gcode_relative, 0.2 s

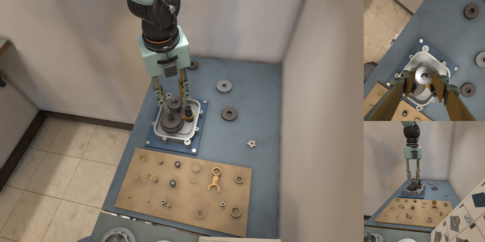R 662 -315 108, 0 0 -100, 50 -87 0, 49. Camera 213 -510 733, 50 20 -84, 23 -97 -10

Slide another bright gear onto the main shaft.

G91 G1 X0.2 Y-0.2 Z-4.9 A0.0 B0.0 C0.0 S40.4
